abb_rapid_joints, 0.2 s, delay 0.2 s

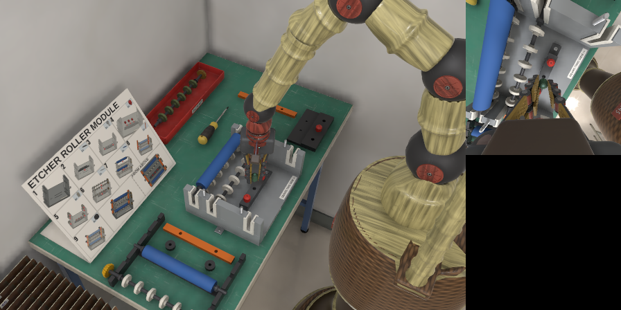R joints 0 9 44 106 0 20 65, 463 3 95, 1 0 -100, -90 -43 0, 19. Torso joints 361. Base. Camera 95 818 1232, 31 -57 -76, -88 -48 0
MoveAbsJ [-0.3,9.4,43.9,106.1,-0.2,19.9,65.3], vmax, fine, tool0;
g_MoveTo 18.9;
Set_torso [360.9];
Set_base [0.0,0.0,0.0];

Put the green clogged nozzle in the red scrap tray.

MoveAbsJ [-0.3,6.6,41.9,107.4,-0.2,24.0,65.3], vmax, fine, tool0;
g_MoveTo 10.5;
Set_base [-0.1,0.0,0.0];
